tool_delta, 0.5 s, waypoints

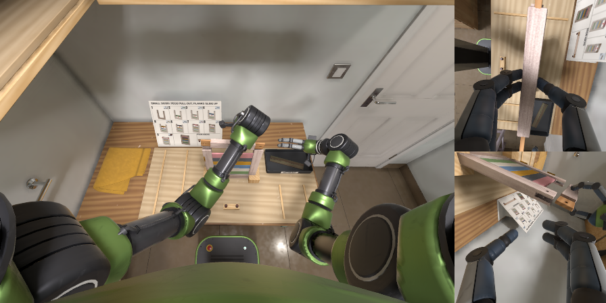R 248 700 436, -88 34 33, -45 -83 -33, 39, tips 0 -29 145, 12 28 146, -12 27 146. L 22 656 413, -26 96 -5, 0 5 100, 16, tips 0 16 144, 12 -17 146, -12 -18 146. Base. Head 0 60. Camera 1042, 0 87 49, 100 0 0

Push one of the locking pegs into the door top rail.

R539491510512515498485t500509500i500491500m500492500 L495500515501499499485t500482492i500519492m500517494 B500500500 E500500
